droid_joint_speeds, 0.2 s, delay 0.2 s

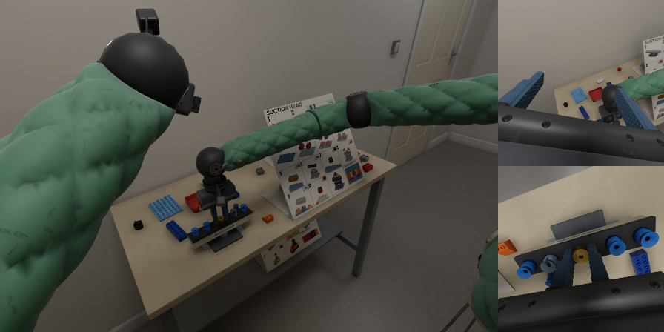R joints 73 7 -91 82 -106 84 -95, 750 206 89, -1 0 -100, 15 99 0, 22. L joints 33 79 -16 139 -126 51 20, 658 345 531, 88 -33 -35, -45 -82 -36, 110. Torso joints 795. Base. Camera 183 506 660, 68 -52 -52, -63 -77 -6

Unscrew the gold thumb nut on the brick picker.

[0.12, -0.01, -0.16, 0.00, 0.12, -0.12, -2.06, 1.00, 0.00, 0.01, 0.00, 0.00, 0.00, -0.01, 0.00, 0.00, 0.000, 0.000, 0.000, 0.00]
